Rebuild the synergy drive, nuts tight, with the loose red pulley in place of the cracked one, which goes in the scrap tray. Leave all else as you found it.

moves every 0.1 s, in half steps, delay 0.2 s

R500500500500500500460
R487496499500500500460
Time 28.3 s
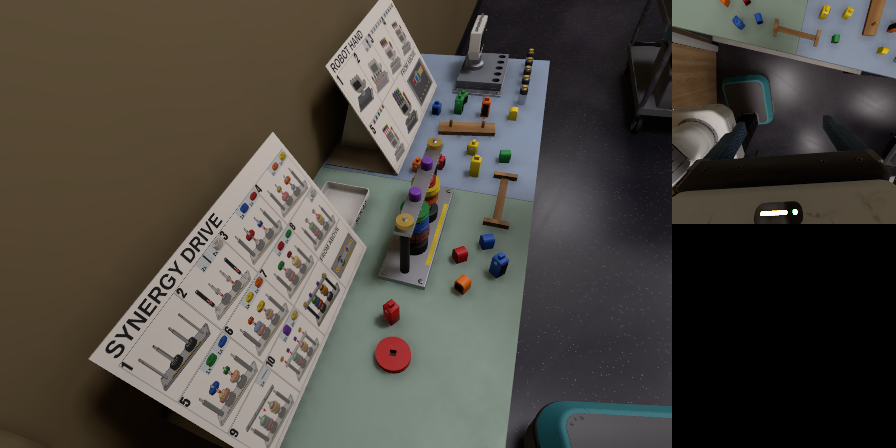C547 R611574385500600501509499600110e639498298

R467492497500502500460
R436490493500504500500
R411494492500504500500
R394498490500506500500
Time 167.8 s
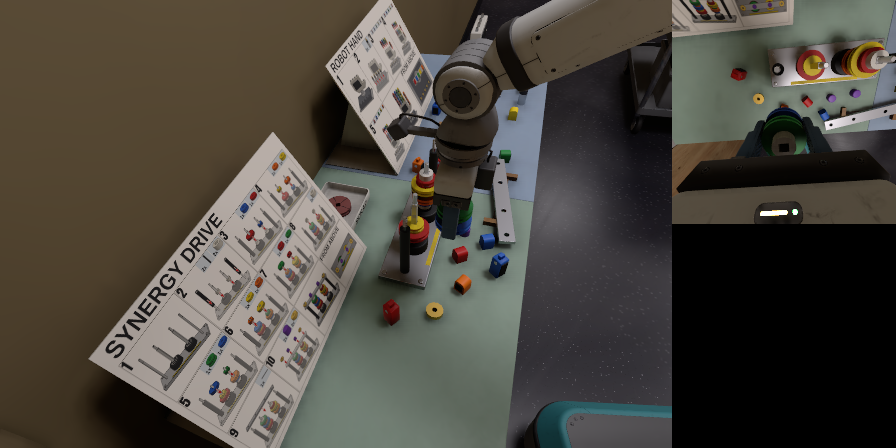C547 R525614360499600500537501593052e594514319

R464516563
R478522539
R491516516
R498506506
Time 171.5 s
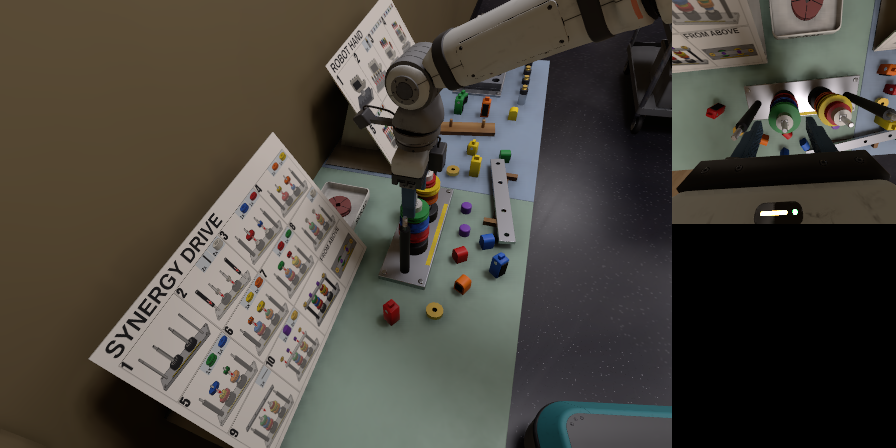C547 R516620376499600501538499592053e587523328

R593492553500550500500
R602504556500562500500
R604512557500570500500
R602522556500574500500
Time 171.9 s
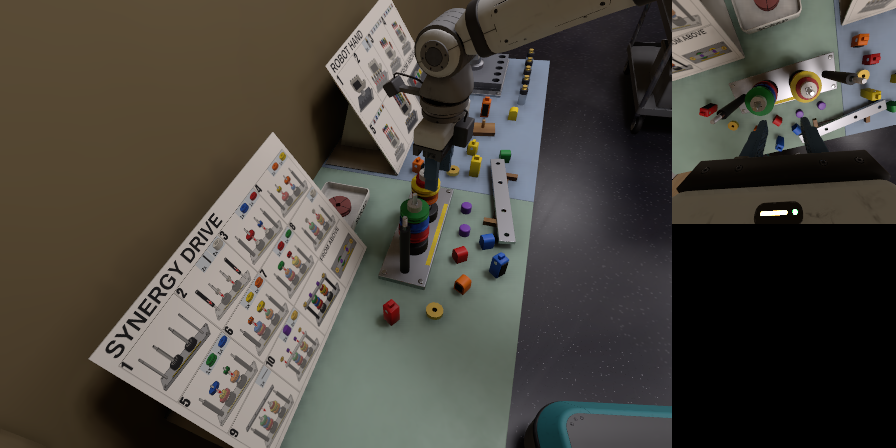C547 R532616385499600501562500578046e597518330

R599534555500576500500
R592550550500576500500
R583566546500574500500
R567584536500568500500
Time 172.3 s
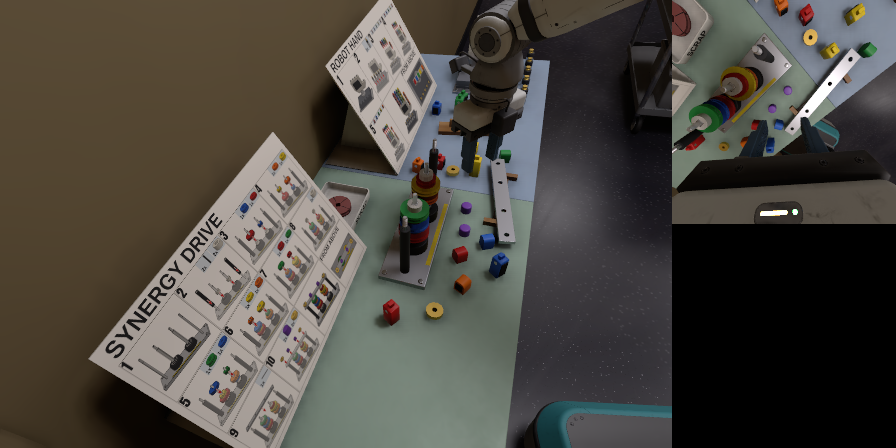C547 R552621396499600500593501537046e605517335

R550600527500560500500
R530598516501548498500
R516582509501532498500
R506552502500518500500
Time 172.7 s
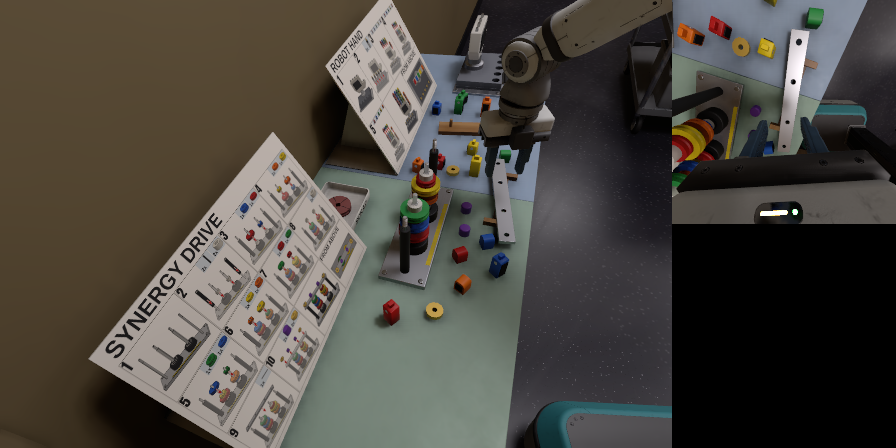C547 R565639402499600500600501492046e605523345

R503524499
hold
hold
hold
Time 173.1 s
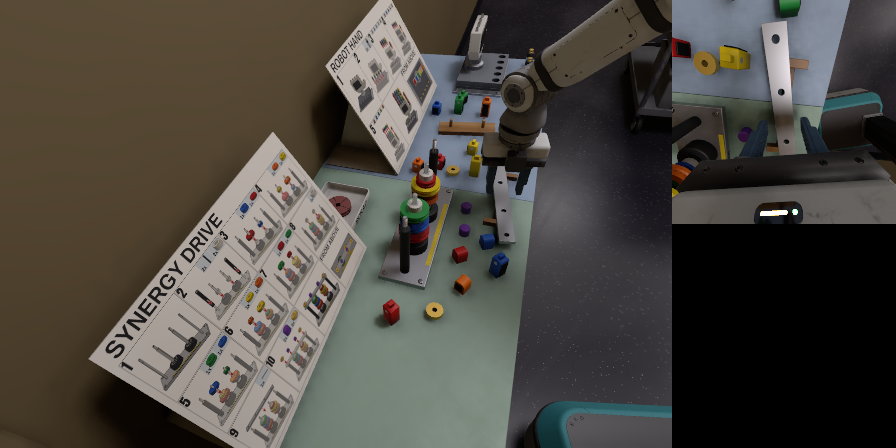C547 R566648403499600500598501481046e603526348

R499516502
R500532504
R501538503
R499528502
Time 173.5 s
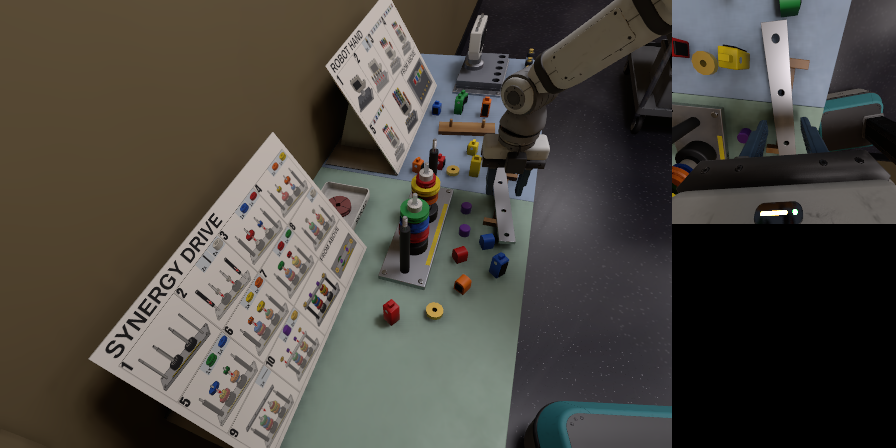C547 R566651403499600500598501481046e602527349

R501516498
hold
hold
R500498500500500500460
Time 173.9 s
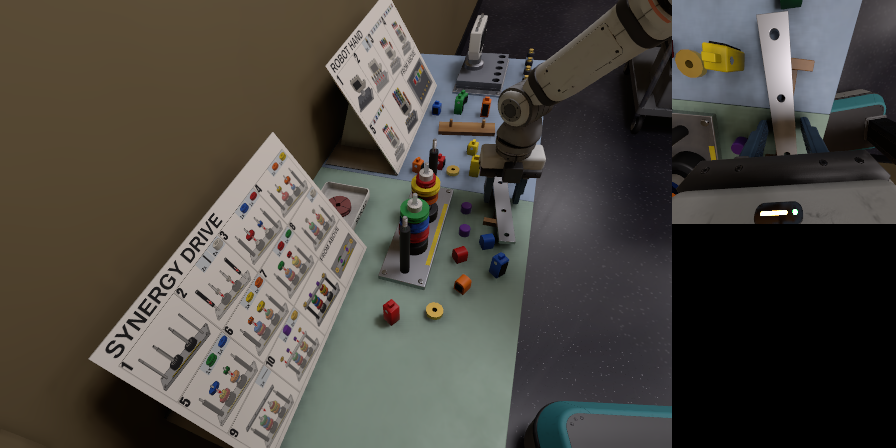C547 R566655404499600500598501481046e601529351

R500498500500500500460
R500500500500500500460
R500500500500500500466
hold
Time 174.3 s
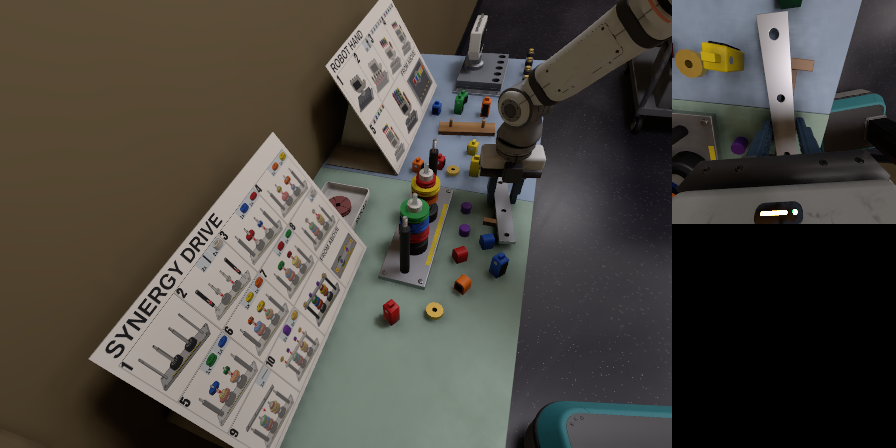C547 R566655404499600500598501481030e601529351

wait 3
R500478500
R500454500
R496420499500504500500
R489400496500506500500
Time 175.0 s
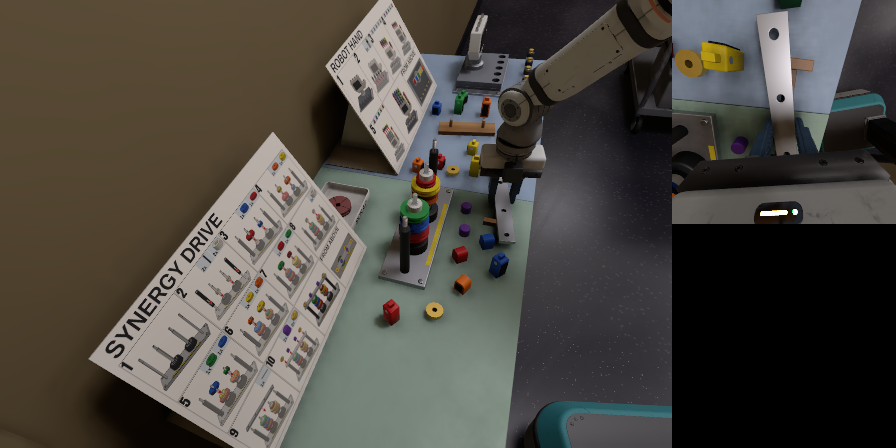C547 R566653404499600500598501481029e602527349

R477390493501508498500
R467394487501508498500
R449402482500510500500
R436412476500510500500
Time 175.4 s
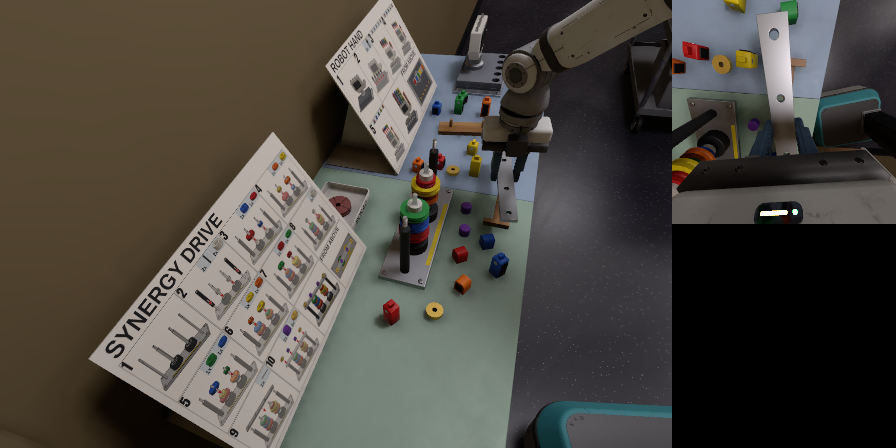C547 R563633402499600500597501477029e606519340

R420428470500510500500
R410446466500510500500
R401462462500510500500
R399476461499510502500
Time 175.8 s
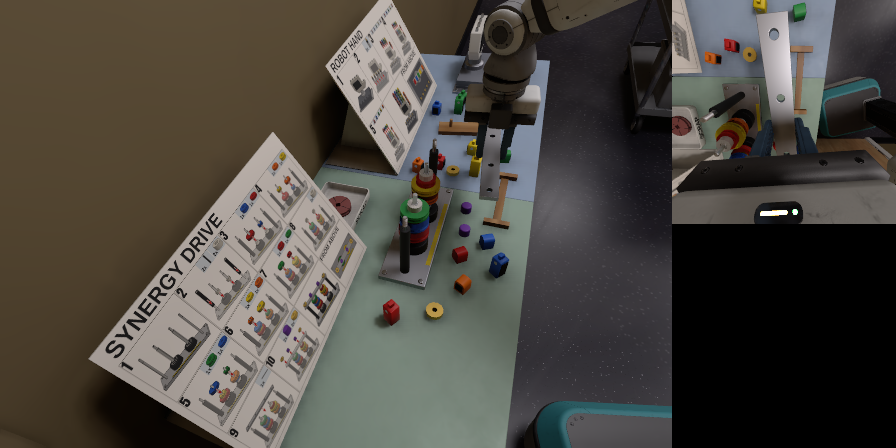C547 R549617397500600501595501470029e602517334

R398490459499508502500
R401500462499508502500
R424514469
R450522480500504500500
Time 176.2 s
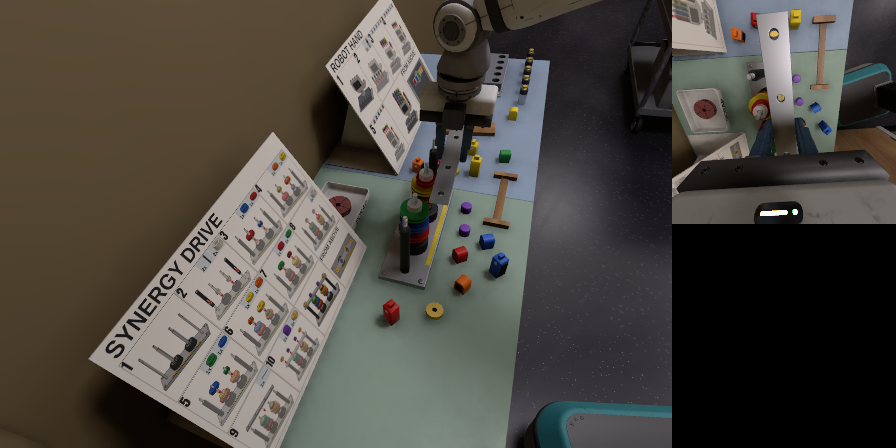C547 R529613390499600500593501464029e592521332

R480518492
hold
hold
R502498501
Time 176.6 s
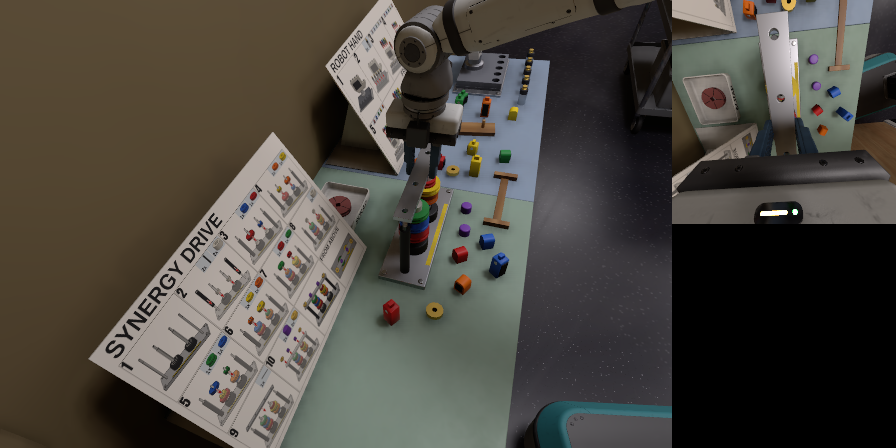C547 R520616386499600500592501462029e588525332

hold
R500506500
R500516500500498500500
R500528500
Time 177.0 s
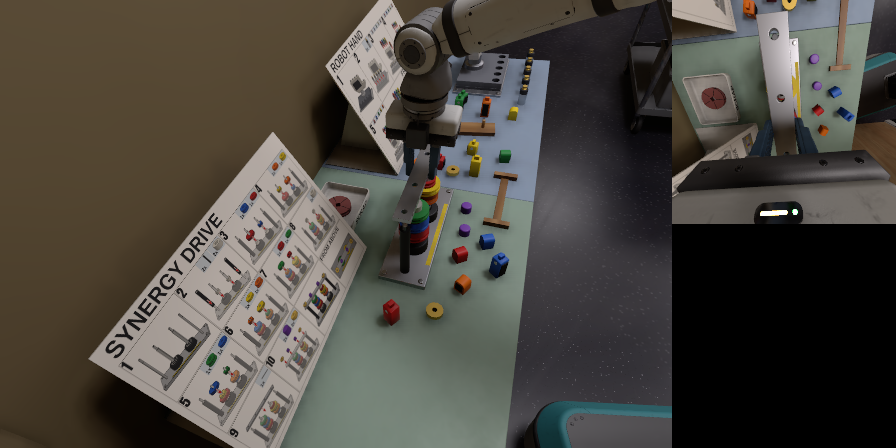C547 R520617386499600500592501462029e588525333

R500534500
R502532501
R500526500
R500518500
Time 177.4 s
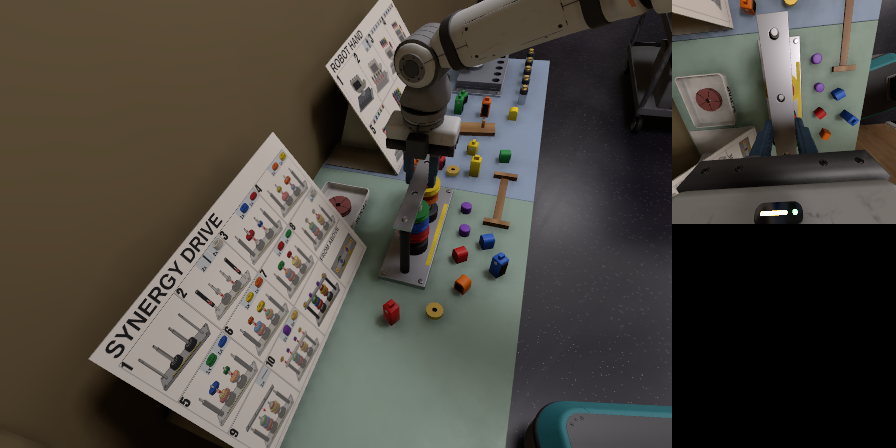C547 R520623386499600500593501463029e586527334

hold
hold
hold
R502504501503500499517
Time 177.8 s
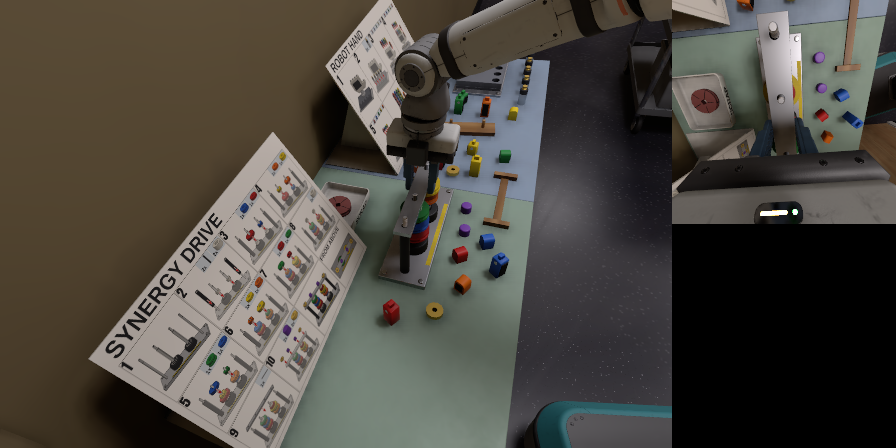C547 R520625386499600500593501462029e586527334

hold
hold
R500498500500500500500
R500494500
R500476500
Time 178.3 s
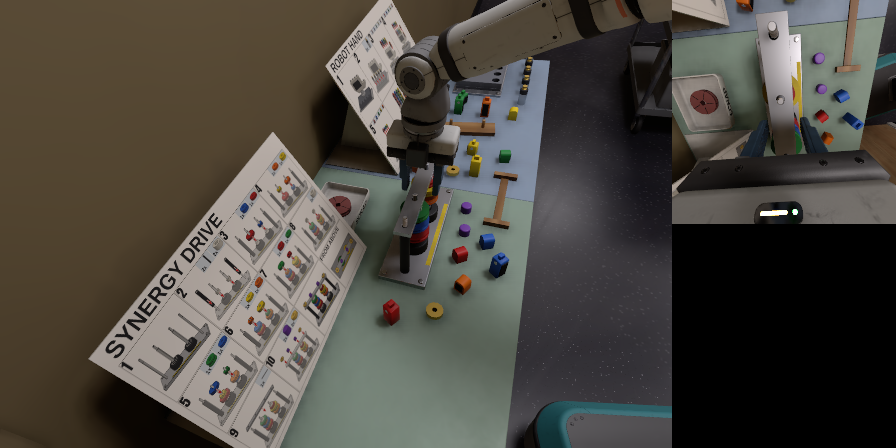C547 R520626387499600500593501462046e586527334

R499456497500498500500
R501436481500488500500
R501432460500474500500
R502448425500454500500
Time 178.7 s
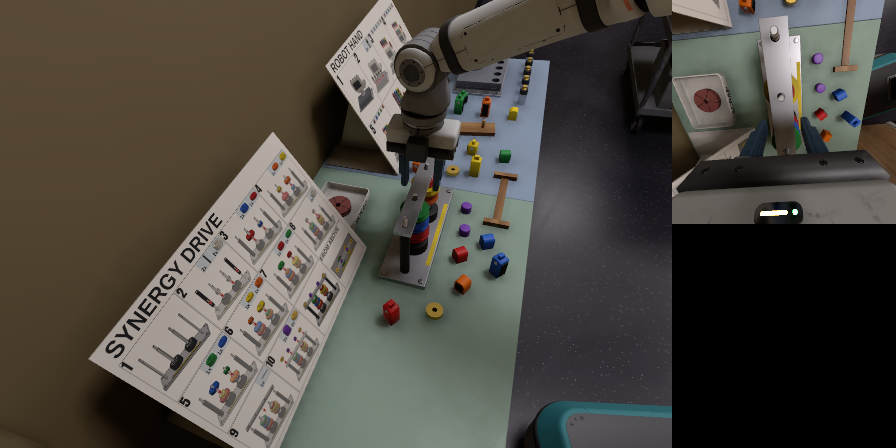C547 R520620386499600500593501463046e588525332

R501472397500436500500
R502498382500424500500
R502514382500416500500
R504536389500412500500
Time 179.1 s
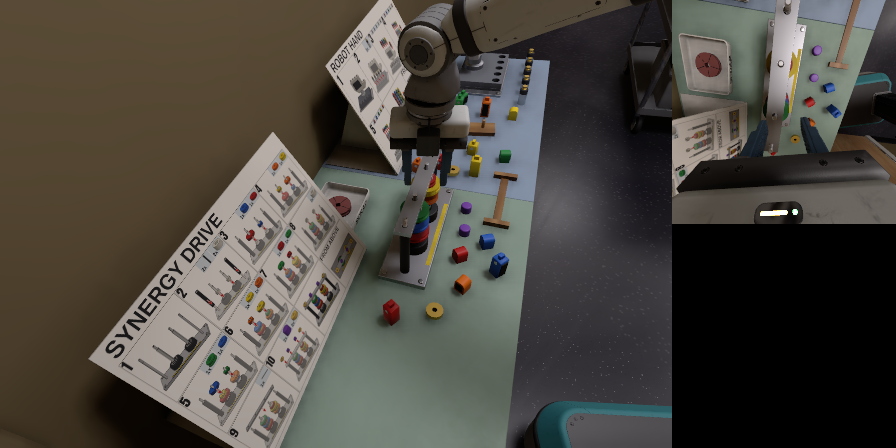C547 R520611370499600501600501497046e592516321

R501554397500410500500
R501576412499412497500
R501592429499416497500
R502606451498424499500
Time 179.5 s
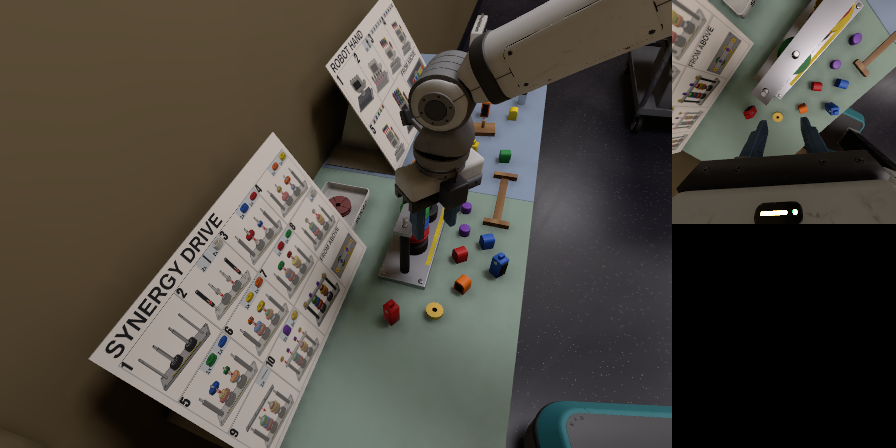C547 R520620348499600501583501555046e591514313

R502608468499432502500
R502594484500450500500
R500572494500470500500
R498538499500486500500
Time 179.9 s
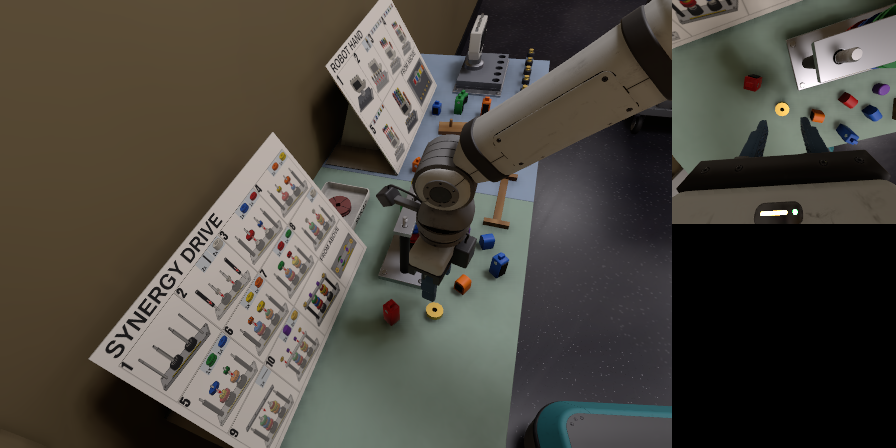C547 R520640339499600501546500589046e582520314

R500514500
hold
hold
R502520501
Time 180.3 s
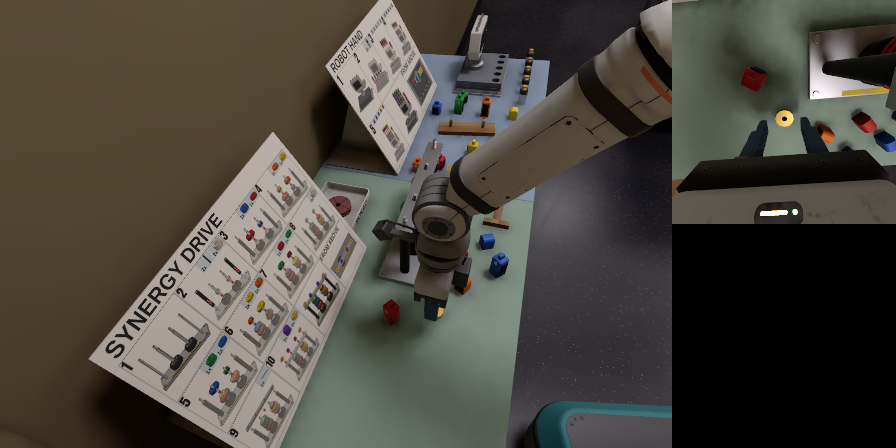C547 R520648339500600501537500593046e580523315

R504540501
R504548501
R499536502499500502500
R500518500
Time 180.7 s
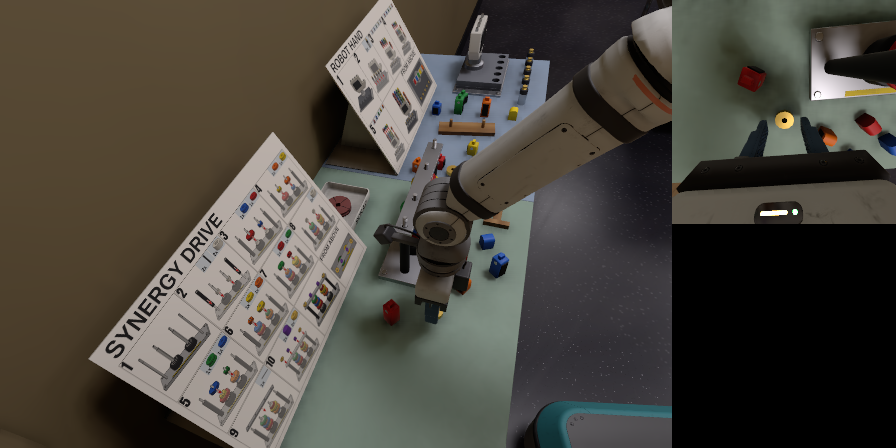C547 R520653339500600501537500593046e577526316

R500506500
hold
R501500498500502500460
R500500500500502500460
R500498500500500500460
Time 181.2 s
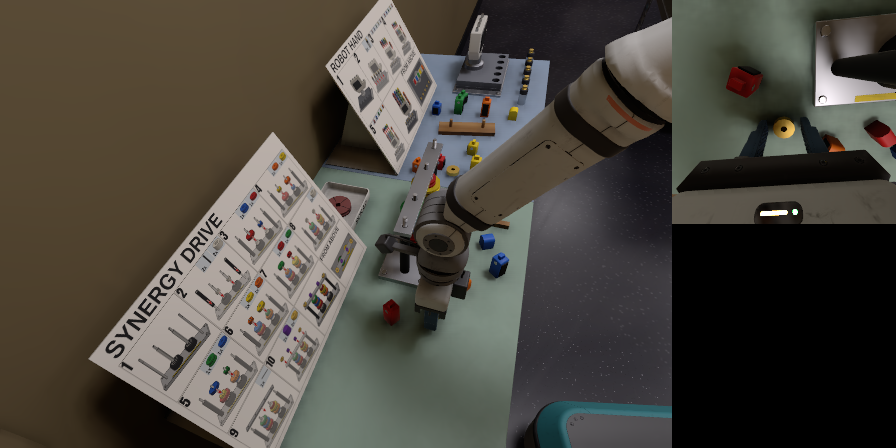C547 R520656339499600500537500593046e576527317

hold
R500500500500500500462
hold
R500500500
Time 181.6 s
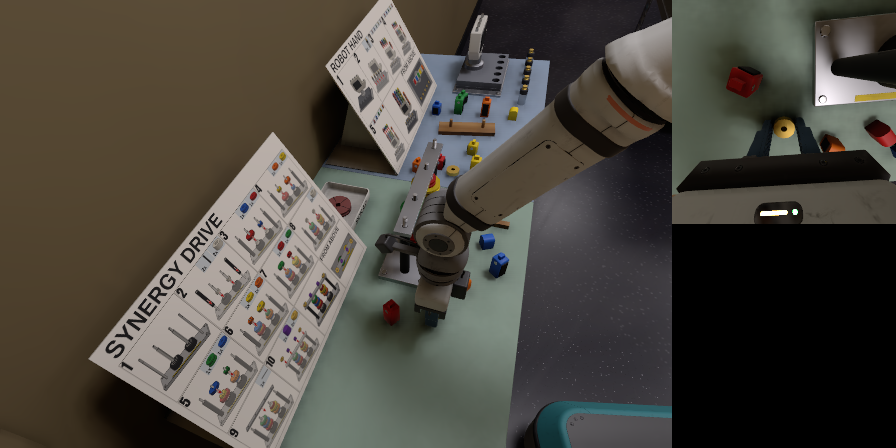C547 R520656339499600500538500593028e576527317

hold
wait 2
R500476500500490500500
R500450500500476500500
R499420502500442500500
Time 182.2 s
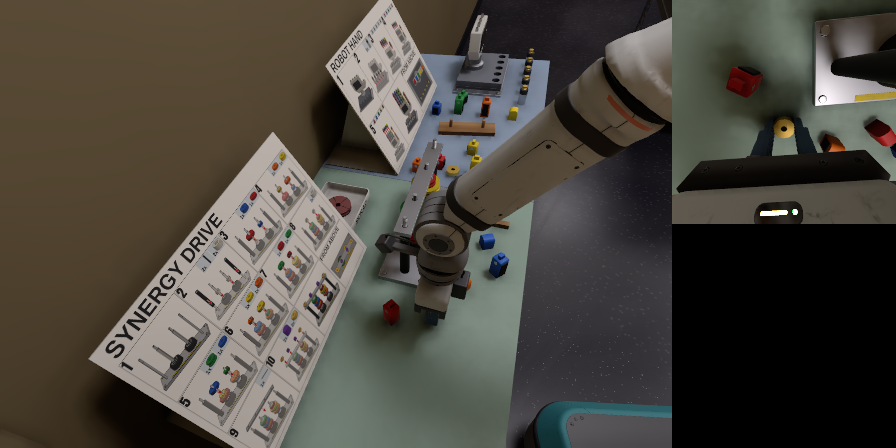C547 R520656339499600500538500593027e576526316

R500408504500410500500
R497408507500390500500
R496416509501386498500
R495424513501384498500
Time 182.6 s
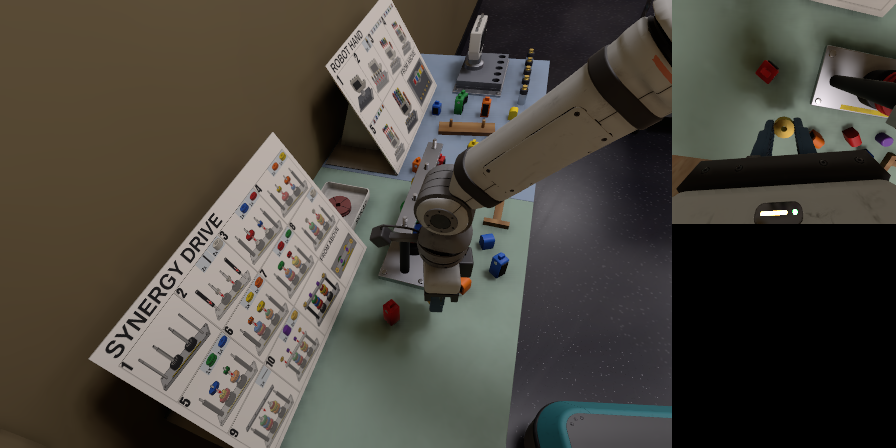C547 R520640340499600500493500600027e585518313

R491428516500384500500
R490430520500384500500
R488434525500384500500
R484440534500382500500
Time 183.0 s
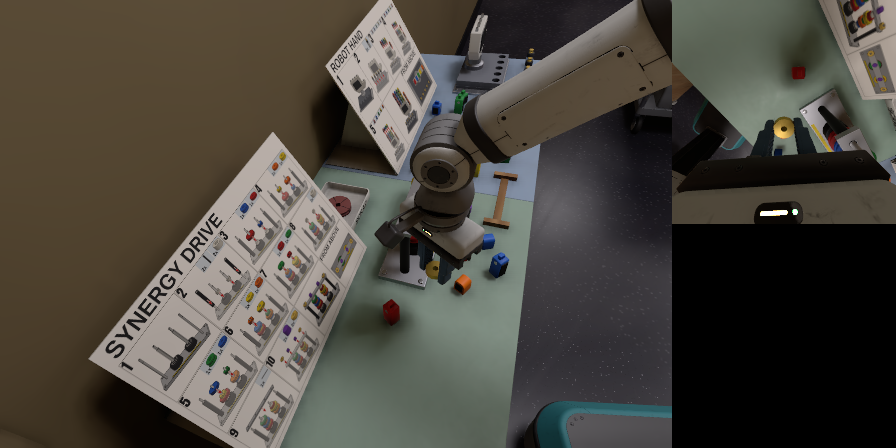C547 R519625342499600500424499565027e590514312

R479446546500382500500
R471460562500384500500
R465476570500390500500
R470502563500414500500
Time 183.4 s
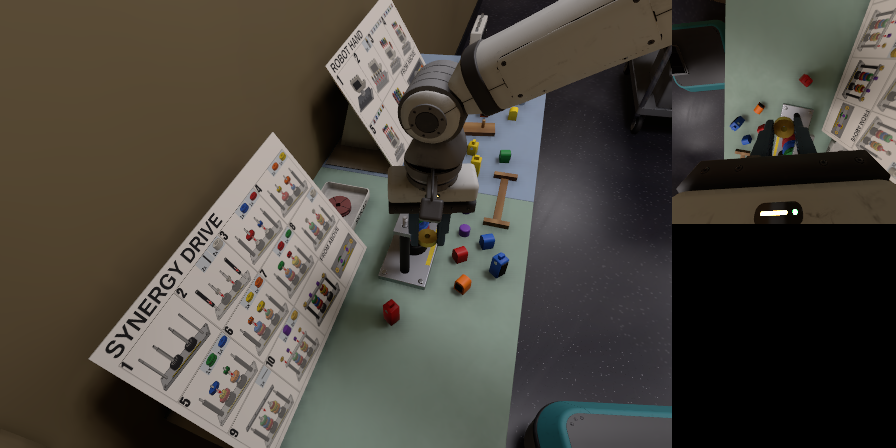C547 R516613350499600500401499489027e590515315

R480520544502442501500
R491520522502470501500
hold
hold
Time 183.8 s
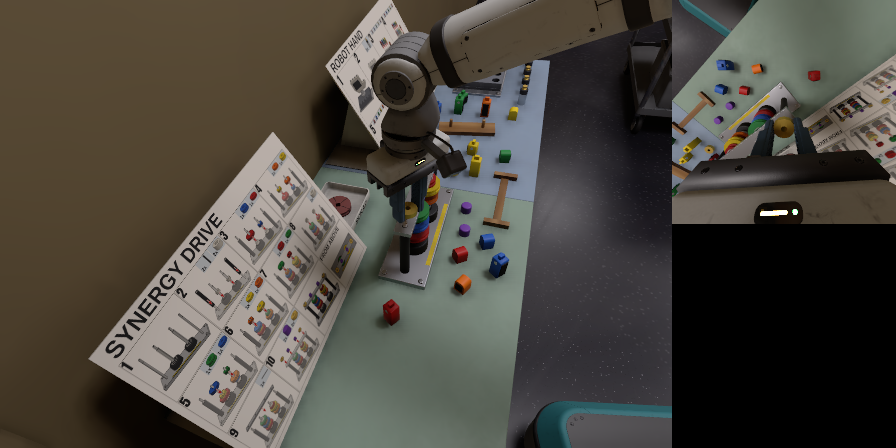C547 R511614361499600500420500440027e585520320

hold
hold
R498510499
R499522497
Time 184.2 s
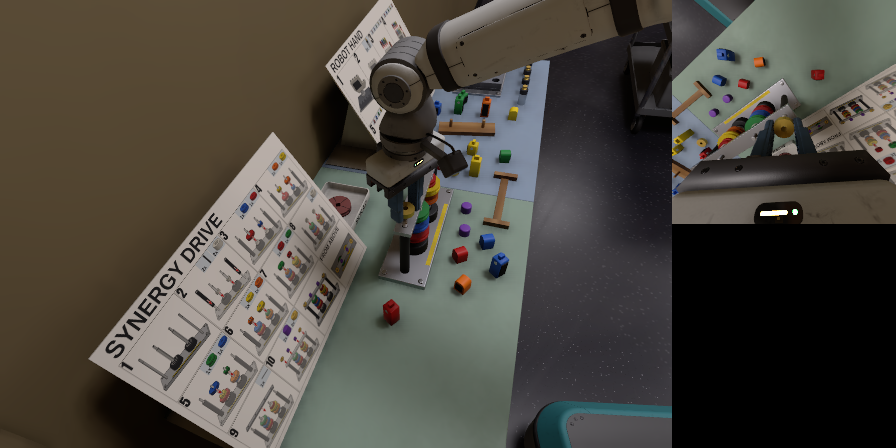C547 R510614361499600501421500438027e585520320

R501530498
R500528500500504500500
R500516500500526500500
R500506500500554500500
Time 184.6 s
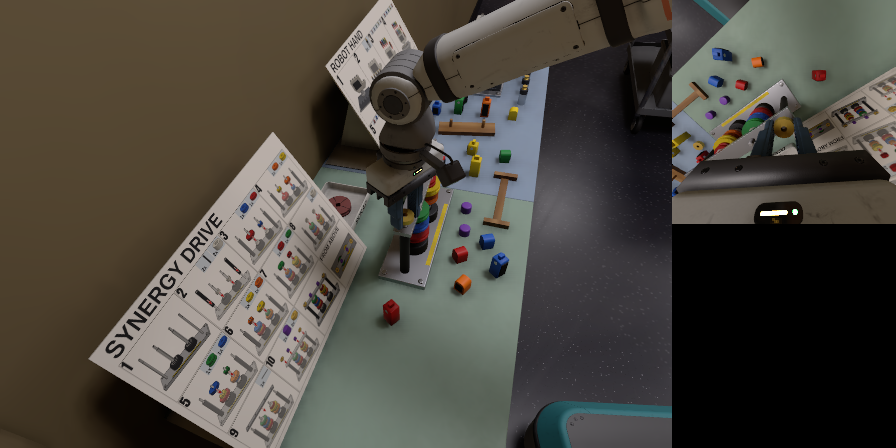C547 R510619361499600500421500439027e584522321

R499502497500586500500
R499502497500608500500
R499502497500620500500
R499502497500622500500
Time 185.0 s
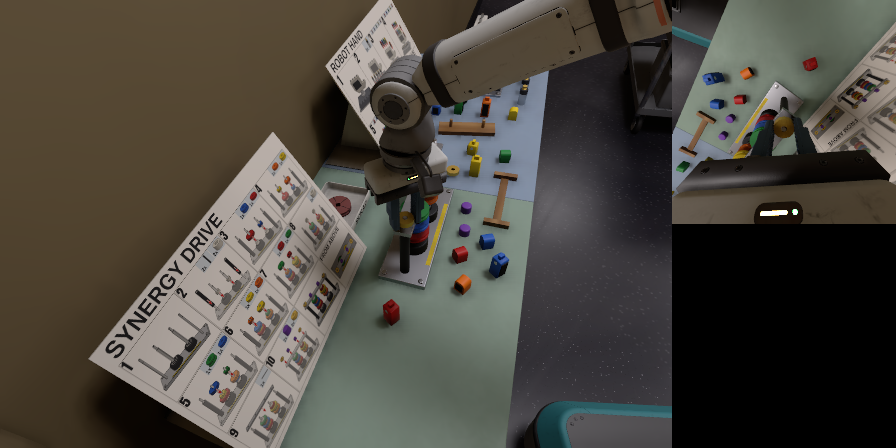C547 R510620361499600500401499486027e584522321

R501502498500622500500
R501502498500622500500
R501502498500622500500
R501502498500624500500
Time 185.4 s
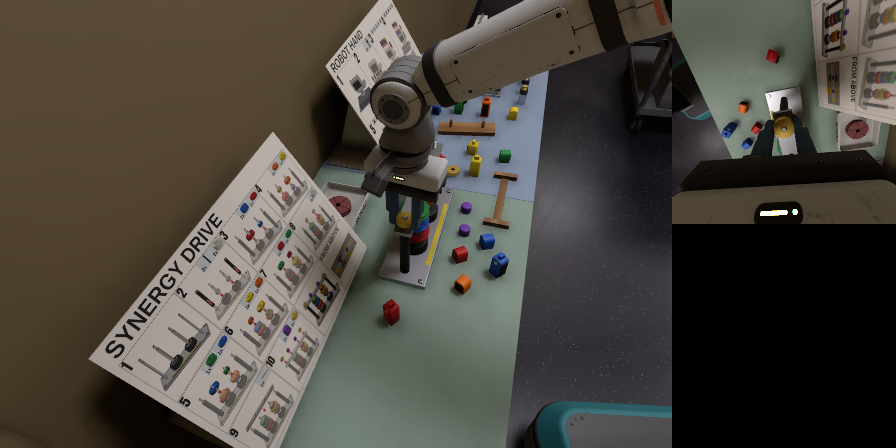C547 R510620361499600500423499564027e584522321

R499500497500624500500
R499500497500622500500
R499500497500622500500
R499500497500622500500
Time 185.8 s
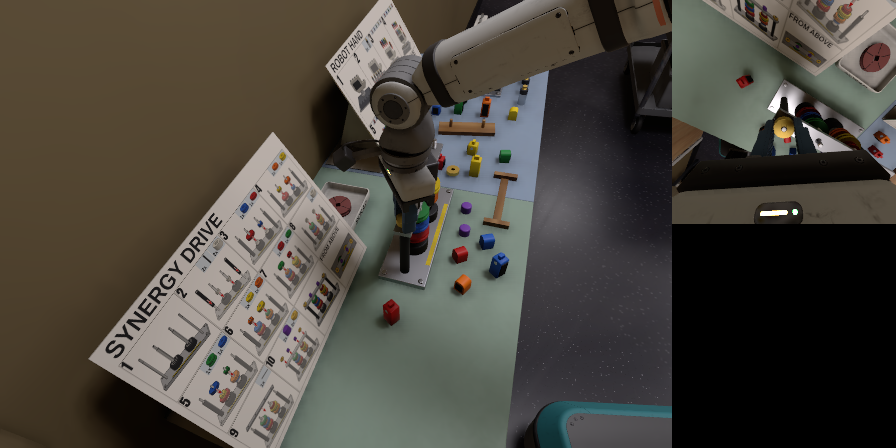C547 R510620361499600500496500600027e584522321

R499500497500622500500
R499500497500622500500
R499500497500624500500
R499500497500624500500
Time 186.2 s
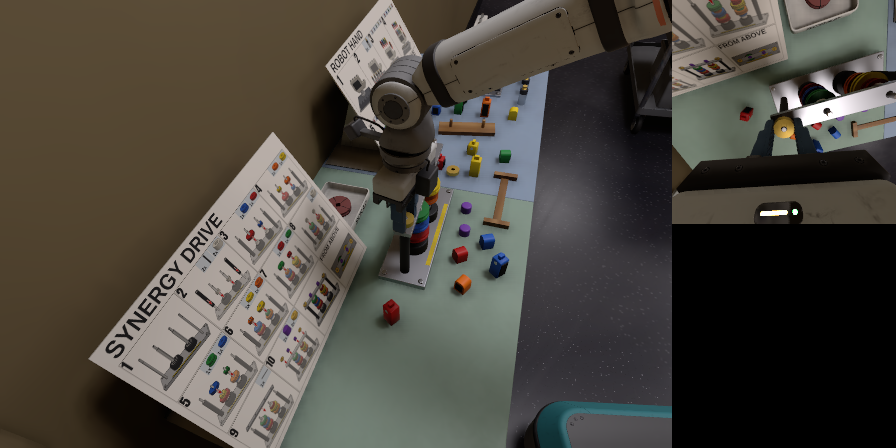C547 R510620362499600500571501570027e584522321

R499500497500622500500
R499500497500622500500
R499500497500622500500
R499500497500622500500
